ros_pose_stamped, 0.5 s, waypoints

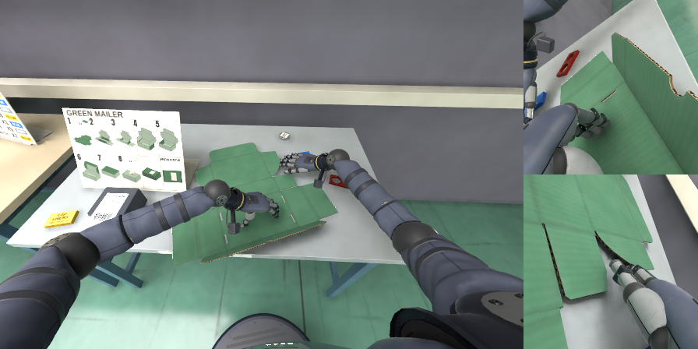R 660 -282 -15, 25 -12 -96, 67 74 9, 29, tips 56 104 74, 27 143 98, 3 154 101, -18 145 97, -40 121 88. L 460 -66 13, 2 -6 -100, -15 99 -6, 96, tips 14 18 119, 21 -106 124, 4 -106 125, -13 -107 122, -28 -105 102. Base. Head -10 48. Camera 125 -13 623, 66 -12 -74, -17 -98 0
right_pose: {position: {x: 0.6599, y: -0.2821, z: -0.0148}, orientation: {x: 0.363, y: 0.921, z: -0.008, w: 0.140}}
right_gripper: {position: 0.0295}
right_thumb: {thumb_x: 0.0555, thumb_y: 0.1040, thumb_z: 0.0745}
right_index: {index_x: 0.0270, index_y: 0.1427, index_z: 0.0976}
right_middle: {middle_x: 0.0033, middle_y: 0.1542, middle_z: 0.1015}
right_ring: {ring_x: -0.0177, ring_y: 0.1446, ring_z: 0.0972}
right_little: {little_x: -0.0396, little_y: 0.1208, little_z: 0.0880}
left_pose: {position: {x: 0.4596, y: -0.0664, z: 0.0131}, orientation: {x: -0.074, y: 0.997, z: -0.031, w: 0.008}}
left_gripper: {position: 0.0960}
left_thumb: {thumb_x: 0.0144, thumb_y: 0.0180, thumb_z: 0.1190}
left_index: {index_x: 0.0210, index_y: -0.1060, index_z: 0.1239}
left_middle: {middle_x: 0.0040, middle_y: -0.1056, middle_z: 0.1253}
left_ring: {ring_x: -0.0127, ring_y: -0.1071, ring_z: 0.1218}
left_little: {little_x: -0.0278, little_y: -0.1045, little_z: 0.1021}
base: {forward: 0.0000, left: 0.0000, turn_left: 0.000}
head: {pan: -0.174, tilt: 0.839}

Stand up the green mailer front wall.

right_pose: {position: {x: 0.6626, y: -0.2670, z: -0.0174}, orientation: {x: 0.363, y: 0.926, z: 0.013, w: 0.108}}
right_gripper: {position: 0.0310}
right_thumb: {thumb_x: 0.0555, thumb_y: 0.1042, thumb_z: 0.0746}
right_index: {index_x: 0.0267, index_y: 0.1450, index_z: 0.0956}
right_middle: {middle_x: 0.0057, middle_y: 0.1553, middle_z: 0.0996}
right_ring: {ring_x: -0.0176, ring_y: 0.1446, ring_z: 0.0976}
right_little: {little_x: -0.0401, little_y: 0.1229, little_z: 0.0852}
left_pose: {position: {x: 0.4576, y: -0.0656, z: -0.0012}, orientation: {x: -0.070, y: 0.997, z: -0.011, w: 0.000}}
left_thumb: {thumb_x: 0.0137, thumb_y: 0.0152, thumb_z: 0.1195}
left_index: {index_x: 0.0210, index_y: -0.1062, index_z: 0.1238}
left_middle: {middle_x: 0.0052, middle_y: -0.1115, middle_z: 0.1257}
left_ring: {ring_x: -0.0126, ring_y: -0.1073, ring_z: 0.1221}
left_little: {little_x: -0.0278, little_y: -0.1047, little_z: 0.1021}
head: {pan: -0.173, tilt: 0.838}
